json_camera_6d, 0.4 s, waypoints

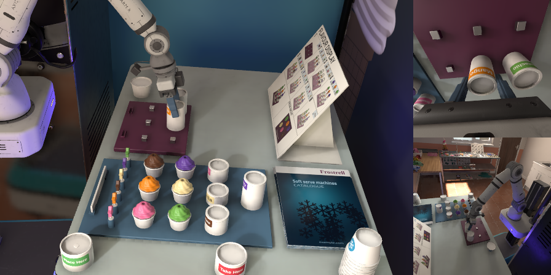R -93 -91 1459, 20 81 56, 5 -58 82, 55. Camera 853, 6 -82 -57
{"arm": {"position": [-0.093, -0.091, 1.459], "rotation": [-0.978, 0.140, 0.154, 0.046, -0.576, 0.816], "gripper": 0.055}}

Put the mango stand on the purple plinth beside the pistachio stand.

{"arm": {"position": [-0.093, -0.089, 1.459], "rotation": [-0.978, 0.140, 0.155, 0.046, -0.576, 0.816], "gripper": 0.071}}
